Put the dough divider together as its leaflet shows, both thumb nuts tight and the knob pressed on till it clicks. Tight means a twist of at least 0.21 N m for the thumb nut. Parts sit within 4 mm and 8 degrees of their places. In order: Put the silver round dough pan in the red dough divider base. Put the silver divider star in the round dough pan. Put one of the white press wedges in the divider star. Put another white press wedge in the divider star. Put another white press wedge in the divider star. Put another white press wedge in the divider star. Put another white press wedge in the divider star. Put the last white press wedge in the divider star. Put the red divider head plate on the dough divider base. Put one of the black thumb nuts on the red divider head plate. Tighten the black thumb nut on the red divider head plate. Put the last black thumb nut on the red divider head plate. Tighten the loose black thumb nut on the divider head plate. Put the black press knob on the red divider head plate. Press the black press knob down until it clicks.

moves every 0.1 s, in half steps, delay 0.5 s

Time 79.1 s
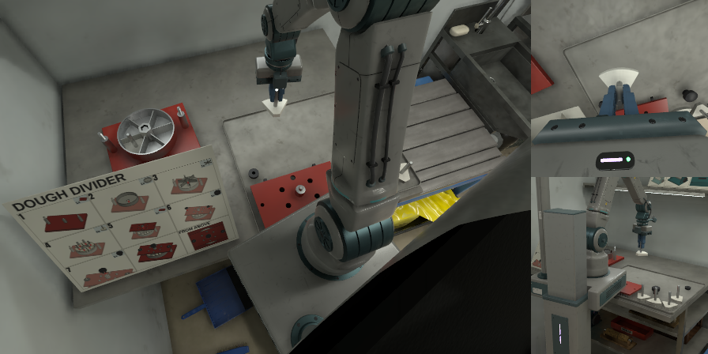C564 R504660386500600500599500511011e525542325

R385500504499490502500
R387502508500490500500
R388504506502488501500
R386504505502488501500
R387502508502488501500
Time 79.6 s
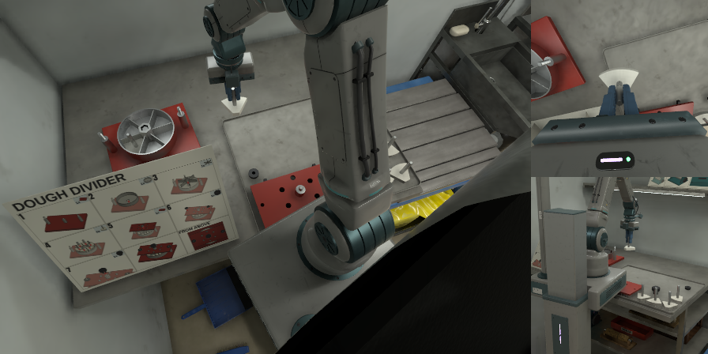C564 R478659386501600501599499517011e517545329

R387500511500490500500
R387498511500490500500
R387498508500488500500
R386500505500488503500
R392508504500490503500
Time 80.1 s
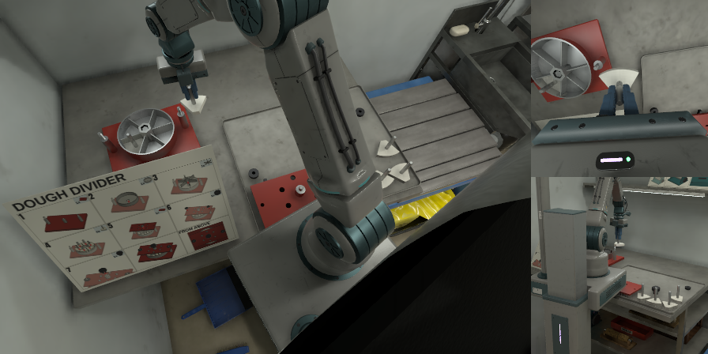C564 R449660387500600501596500526011e502554335

R406518505502492501500
R440536503500494500500
R473548500
R496548502
R502540501
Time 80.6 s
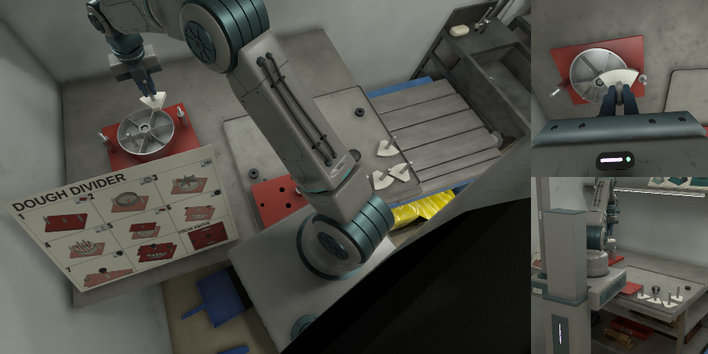C564 R417660390500600500593500537011e482574340

R502528501
R501516498
R501506498
hold
R500500500
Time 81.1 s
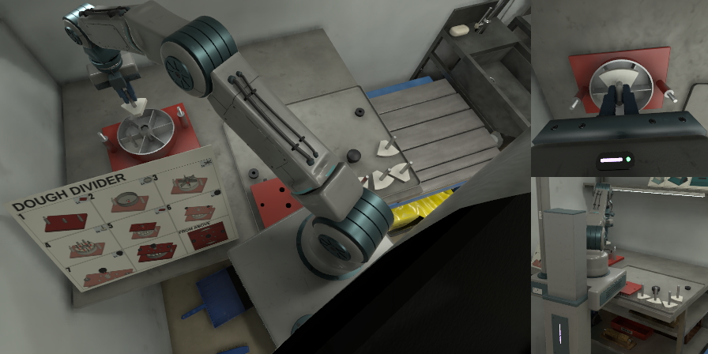C564 R407670390500600500592500540011e476585342

hold
hold
R500500500
R500504500
R500508500
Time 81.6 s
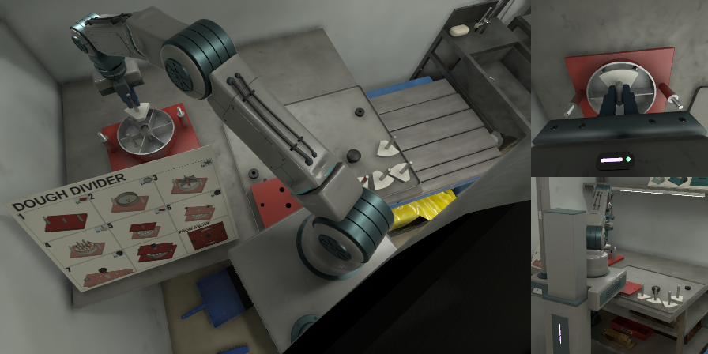C564 R407673390500600500592500540011e475586343

R501512498
R501512498
R500514500
R499514502
R499514502
R500512500
R503514500
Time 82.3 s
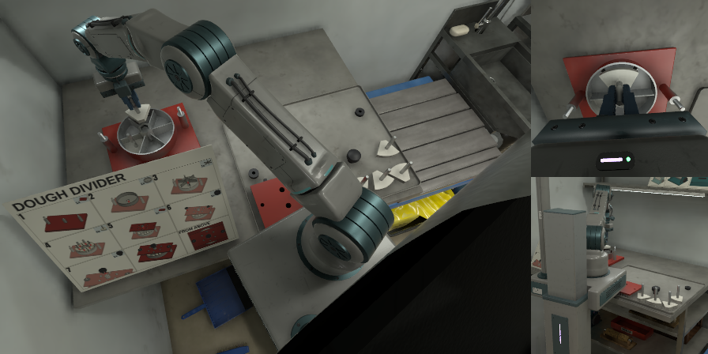C564 R407675390500600500592500540011e475587343

R503516500
R502518501
R500520500
R500520500
R500520500
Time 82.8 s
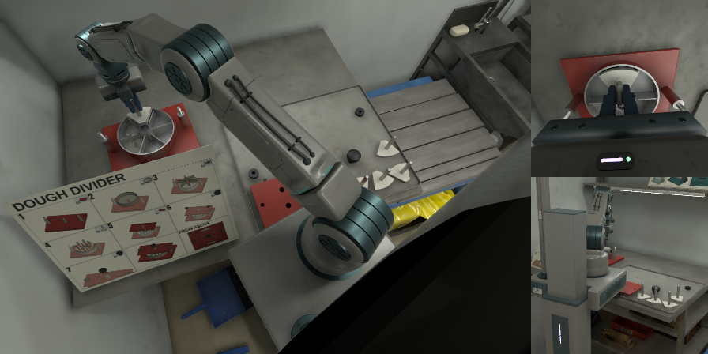C564 R407679390500600500592500540011e474589343

R501518498
R501516498
R501514498
R501510498
R500506500
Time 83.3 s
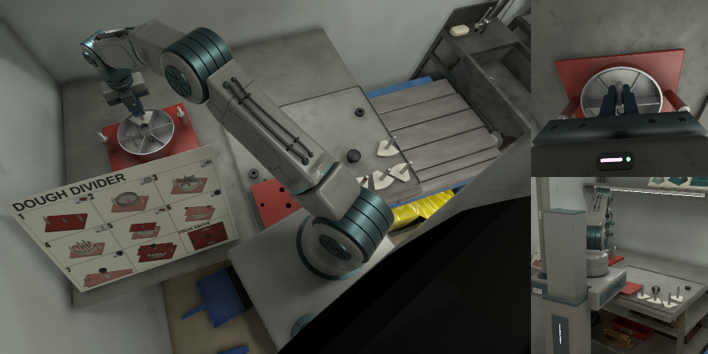C564 R407684390500600500592500540011e473591344

hold
hold
R500502500500500500515
R500500500
hold
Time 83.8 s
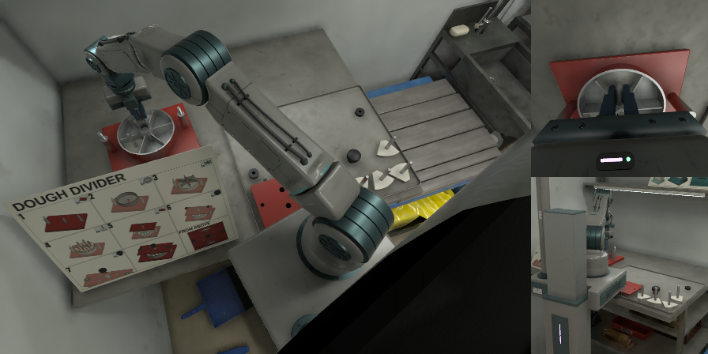C564 R407687390500600500592500540011e473592344

hold
hold
hold
R500482500
R500460500
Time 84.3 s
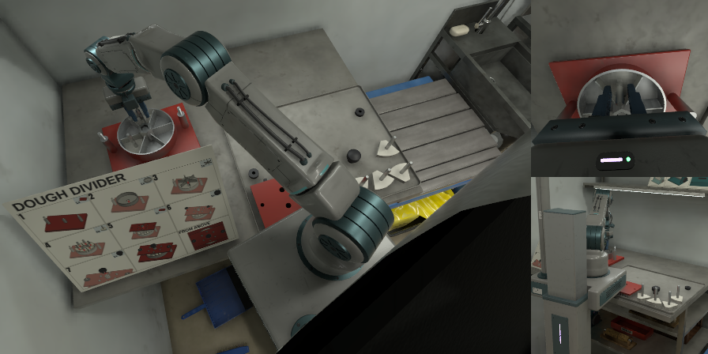C564 R407687390500600500592500540026e473593344

R499434502
R503422502
R524424501500504500500
R552438497500510500503
R582462494500516500500
R602482494500520500504
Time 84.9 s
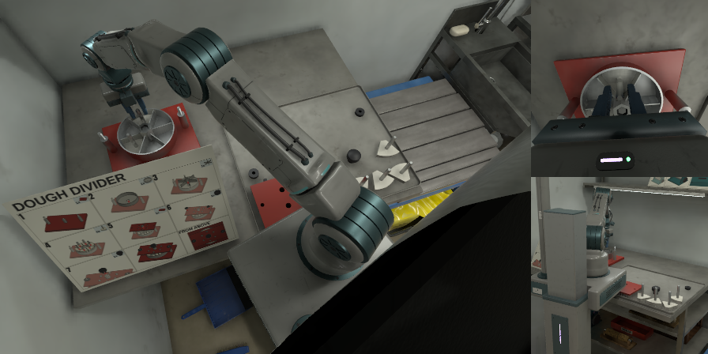C564 R407682390500600500592500540026e474591344

R610494492500520500500
R613496492500522500503
R611498488498522499500
R613500489498522499500
R613502489498520499500
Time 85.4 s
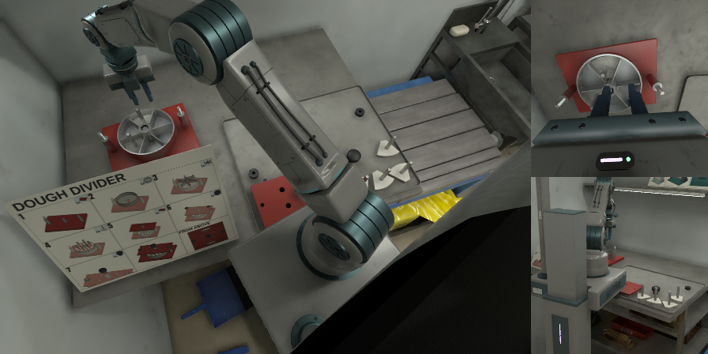C564 R418668389500600501595500532032e481576341

R614500490500520500503
R614498488500520500500
R614498485501520498500
R610498482498520499500
R606498484498518499500
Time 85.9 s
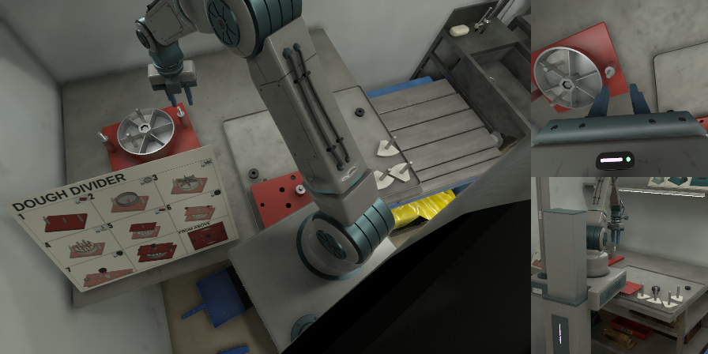C564 R450667386500600500599500512034e500556335

R608498486498516499500
R611500485500514500500
R610502480500514500500
R610504477500514500500
R607502473500512497500
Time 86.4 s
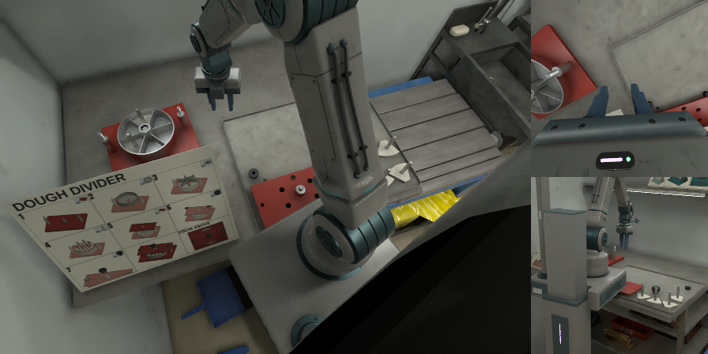C564 R475667383500600501600500496037e511548330

R607500473500512497500
R607502473498512499500
R605506473500512500500
R603506472500512500500
R603506469500512500500
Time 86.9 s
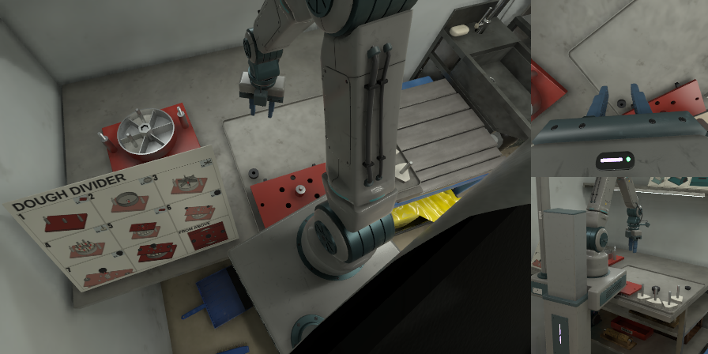C564 R503667378499600501599501484037e523542325

R606504472498512499500
R607504473498512499500
R608504476501510498500
R606504474501510498500
R607506473498512499500
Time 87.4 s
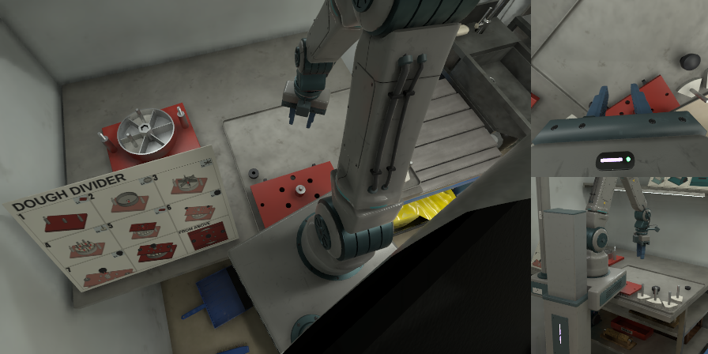C564 R529668370500600501596501473037e534538319

R610506470498512499500
R611504468500512500500
R609502467501512498500
R609502471500512497500
R609502474498512499500
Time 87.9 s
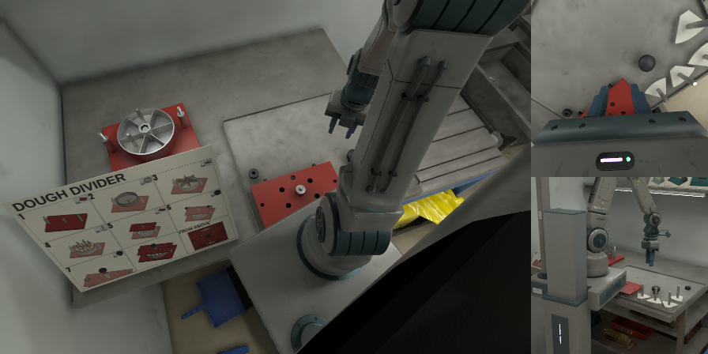C564 R556669363500600501593500464037e542537316

R607502473500512500500
R601506471500512500497
R586522474498510499497
R567540480498506499500
R540552490501504498500
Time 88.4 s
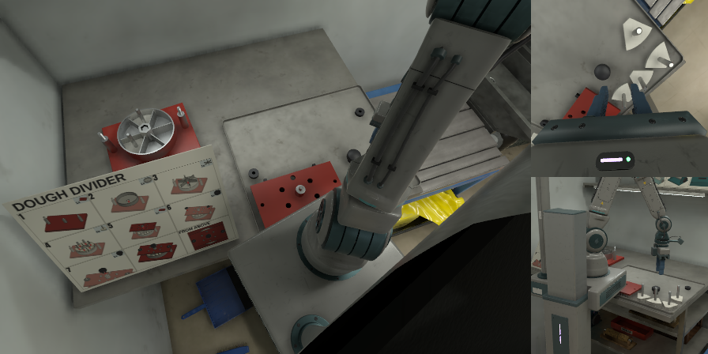C564 R587670355500600500589500454037e554538318

R518554496501502498500
R503554502
R499554504
R498546503500500500497
R497536500
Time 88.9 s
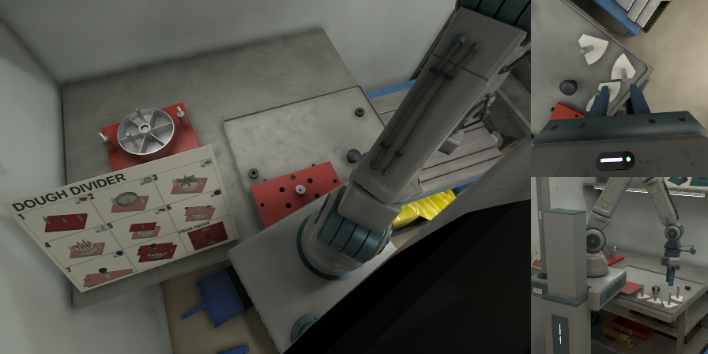C564 R606676349500600500585500448034e564542323

R498520499
hold
R500500500
hold
hold
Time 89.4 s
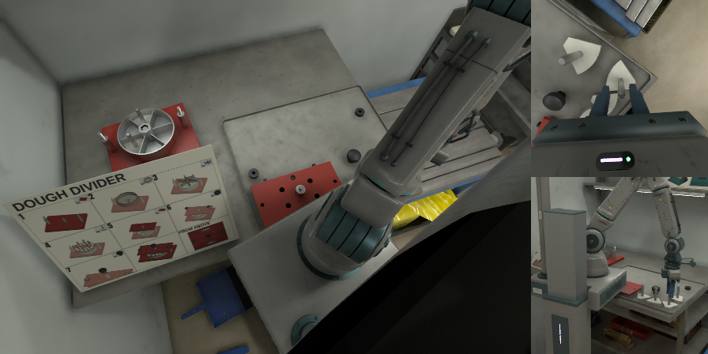C564 R607690350500600500585500447031e575550332

hold
hold
R503504500
R503510500
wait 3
R501502498500500500493
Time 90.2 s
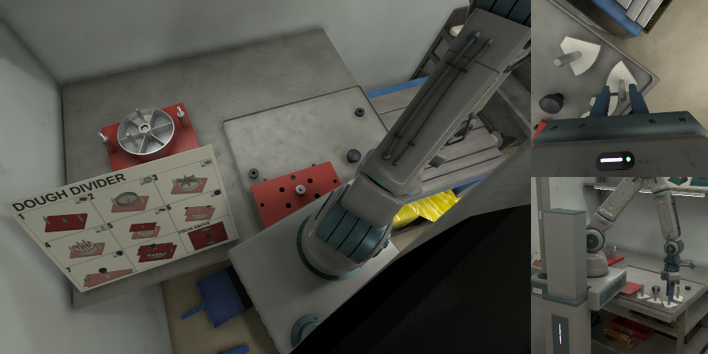C564 R607691350500600500585500447031e576551333

R505502496500500500469
hold
R501500498
hold
hold
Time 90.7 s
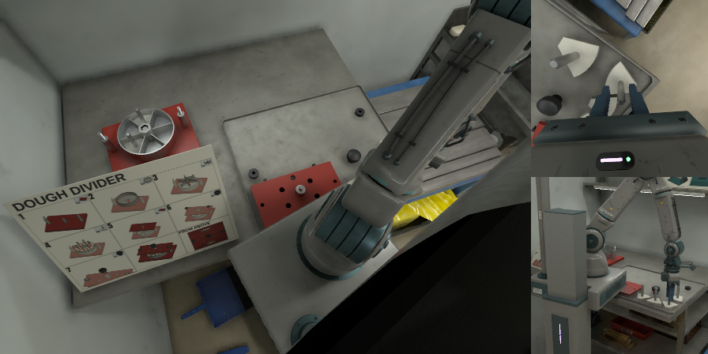C564 R607692349500600500585500447031e577552333

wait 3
R500480500
R500454500
R502428501
R500412500
R497402500
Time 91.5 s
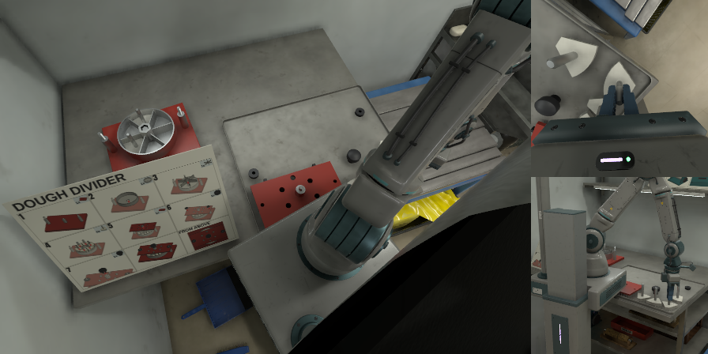C564 R608692349500600500585500447012e578552333

R486404502500498500500
R453430510500494500500
R417460521500490500500
R393482527500490500500
R387490528500488500500
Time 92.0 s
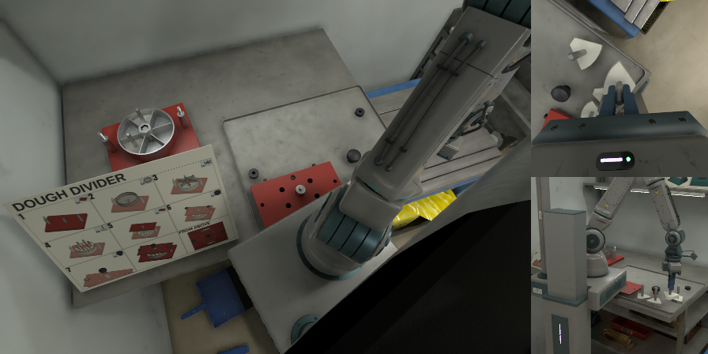C564 R608674349500600500585500447012e565543323

R387496531499488502500
R387498535499488502500
R385498534499488502500
R383498530502488501500
R384498528502488501500
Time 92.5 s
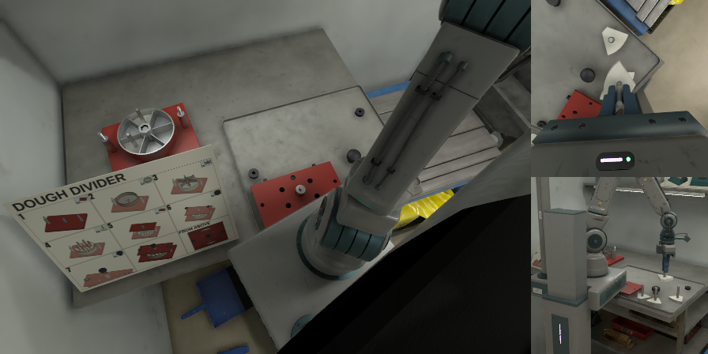C564 R590664353501600501588500452012e554537313

R386498530502488501500
R387494531499488502500
R390494530499488502500
R390494530500488500500
R389496529502488501500
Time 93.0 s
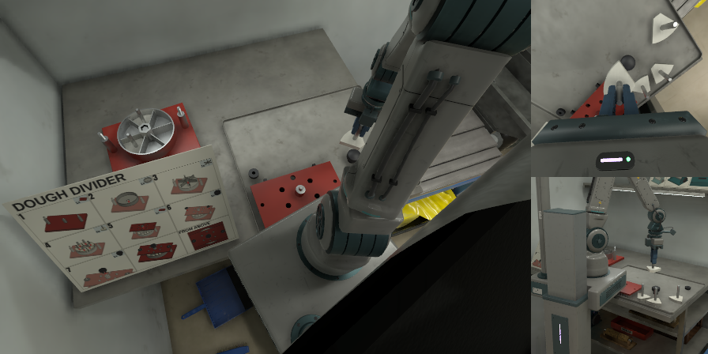C564 R559663362501600501593499463012e544535310

R386494530502488501500
R385492534500488503500
R385490537499488502500
R387490535500488500500e469516535
R387492528500486500500e466516532
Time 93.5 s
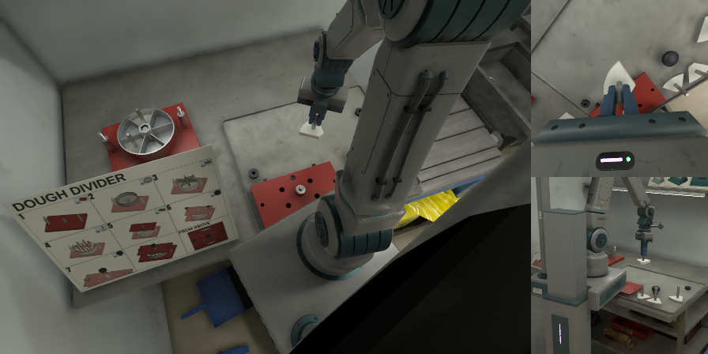C564 R533662369501600500596499472012e538536312

R389492522502486501500
R387494518502486501500
R385496517500486500500
R385498514499486502500
R386496510499484502500
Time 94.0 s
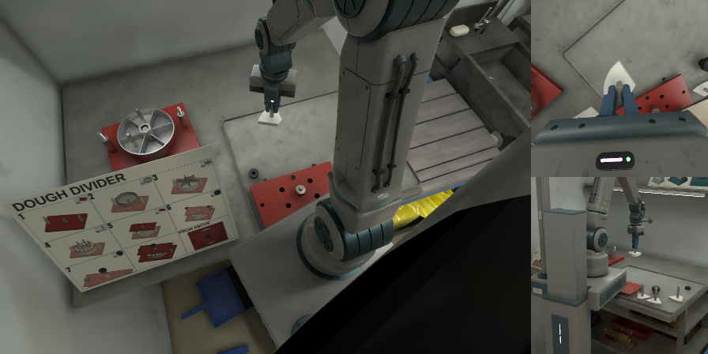C564 R504660378501600500598499482012e529539319

R386496505502482501500
R388496504502480501500
R386500500502480501500
R384500496500480500500
R383500493500480500500
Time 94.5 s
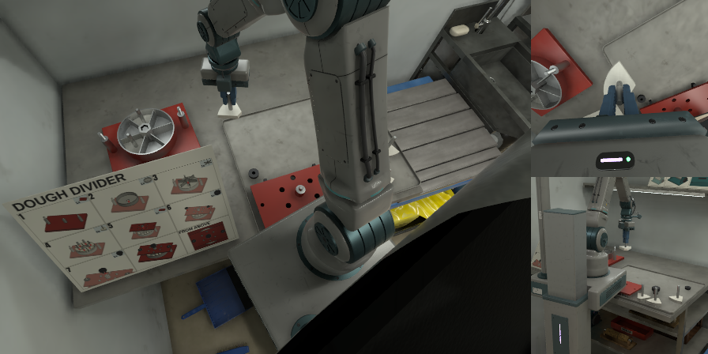C564 R472659382500600500600500497012e516546328

R383500493500480500500
R383502493500480503500
R382504492500480503500
R383506490502480501500
R387508488500480500500
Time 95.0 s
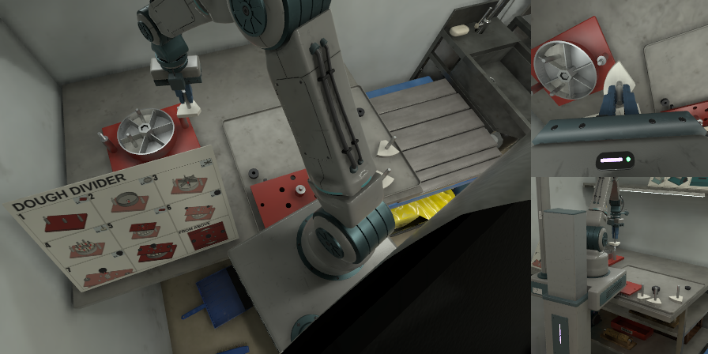C564 R443659382501600500599499514012e501555334

R392512492500482500500
R404518496502484501500
R437534498502488501500
R472546497
R493546500
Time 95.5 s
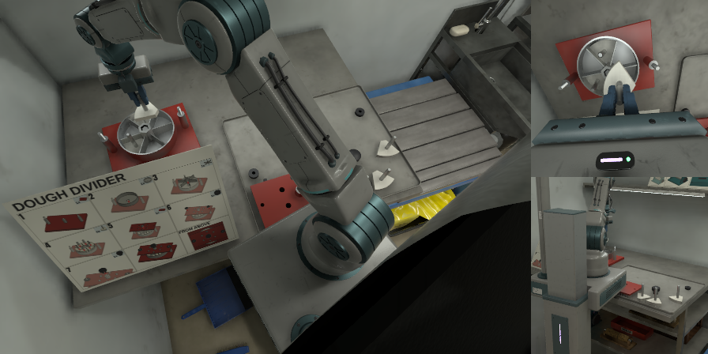C564 R416660380500600501595499530012e487566336

R499538502
R500530500
R500518500
R502508501
hold
